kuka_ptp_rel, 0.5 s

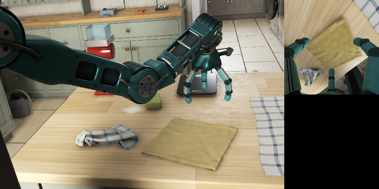R joints 42 52 63 29 -86 137, 556 -351 1026, 0 0 -100, -99 -12 0, 120, tips 0 -69 153, 59 34 152, -59 34 152. Torso joints 731. Camera -380 -378 1466, 88 23 -41, 20 -97 -11

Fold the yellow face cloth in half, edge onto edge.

PTP_REL {A1 -3.28, A2 -9.40, A3 12.77, A4 -0.56, A5 -2.33, A6 2.39}
GRIP(81.7)
SET_thumb({thumb_x 0.0, thumb_y 8.0, thumb_z -0.6})
SET_index({index_x -14.8, index_y -8.0, index_z 0.0})
SET_middle({middle_x 15.5, middle_y -8.4, middle_z 0.0})
